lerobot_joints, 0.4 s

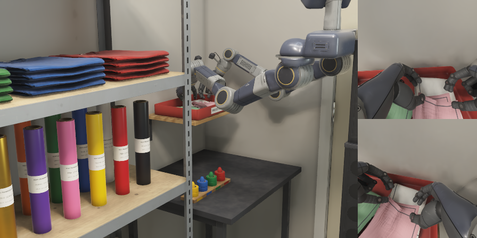R joints 7 66 -7 51 23 -85 22, 703 -165 1105, -10 44 -89, 97 -16 -19, 26, tips 15 26 124, 24 68 125, 6 67 125, -10 41 66, -21 39 60. L joints -8 69 -25 40 33 -60 49, 727 -72 1108, 1 -65 -76, -98 -17 13, 26, tips 15 -26 124, 24 -67 125, 6 -67 125, -10 -41 66, -21 -39 60. Torso joints 674. Base. Camera -527 1656 1490, 59 -77 -22, -79 -61 -2
{"right_j1.pos": 7.4, "right_j2.pos": 66.3, "right_j3.pos": -7.1, "right_j4.pos": 50.5, "right_j5.pos": 22.7, "right_j6.pos": -85.1, "right_j7.pos": 21.7, "right_grip.pos": 27, "right_thumb_x.pos": 14.8, "right_thumb_y.pos": 26.5, "right_thumb_z.pos": 124.4, "right_index_x.pos": 23.8, "right_index_y.pos": 67.5, "right_index_z.pos": 125.0, "right_middle_x.pos": 6.4, "right_middle_y.pos": 67.4, "right_middle_z.pos": 125.0, "right_ring_x.pos": -10.1, "right_ring_y.pos": 40.6, "right_ring_z.pos": 65.7, "right_little_x.pos": -21.1, "right_little_y.pos": 38.8, "right_little_z.pos": 59.6, "left_j1.pos": -8.1, "left_j2.pos": 69.3, "left_j3.pos": -24.7, "left_j4.pos": 40.4, "left_j5.pos": 32.9, "left_j6.pos": -60.4, "left_j7.pos": 49.3, "left_grip.pos": 27, "left_thumb_x.pos": 15.1, "left_thumb_y.pos": -26.0, "left_thumb_z.pos": 123.9, "left_index_x.pos": 23.5, "left_index_y.pos": -67.4, "left_index_z.pos": 125.0, "left_middle_x.pos": 6.2, "left_middle_y.pos": -67.2, "left_middle_z.pos": 124.9, "left_ring_x.pos": -10.0, "left_ring_y.pos": -40.5, "left_ring_z.pos": 65.7, "left_little_x.pos": -21.4, "left_little_y.pos": -38.9, "left_little_z.pos": 59.5, "t1.pos": 674.1, "forward.pos": 0.0, "left.pos": 0.0, "turn_left.pos": 0.0}

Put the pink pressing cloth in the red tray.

{"right_j1.pos": 8.1, "right_j2.pos": 66.7, "right_j3.pos": -6.0, "right_j4.pos": 52.5, "right_j5.pos": 23.3, "right_j6.pos": -82.5, "right_j7.pos": 20.6, "right_grip.pos": 27, "right_thumb_x.pos": 14.9, "right_thumb_y.pos": 26.1, "right_thumb_z.pos": 124.3, "right_index_x.pos": 23.5, "right_index_y.pos": 67.8, "right_index_z.pos": 125.1, "right_middle_x.pos": 6.4, "right_middle_y.pos": 67.3, "right_middle_z.pos": 125.0, "right_ring_x.pos": -10.2, "right_ring_y.pos": 40.6, "right_ring_z.pos": 65.4, "right_little_x.pos": -20.8, "right_little_y.pos": 38.6, "right_little_z.pos": 59.5, "left_j1.pos": -7.2, "left_j2.pos": 70.8, "left_j3.pos": -23.8, "left_j4.pos": 41.3, "left_j5.pos": 35.2, "left_j6.pos": -60.8, "left_j7.pos": 43.8, "left_grip.pos": 28, "left_thumb_x.pos": 15.0, "left_thumb_y.pos": -25.7, "left_thumb_z.pos": 124.2, "left_index_x.pos": 23.7, "left_index_y.pos": -67.7, "left_index_z.pos": 125.3, "left_middle_x.pos": 6.2, "left_middle_y.pos": -67.2, "left_middle_z.pos": 124.9, "left_ring_x.pos": -10.1, "left_ring_y.pos": -40.3, "left_ring_z.pos": 65.0, "left_little_x.pos": -21.2, "left_little_y.pos": -39.0, "left_little_z.pos": 59.7, "t1.pos": 674.1, "forward.pos": 0.2, "left.pos": 0.0, "turn_left.pos": 0.0}
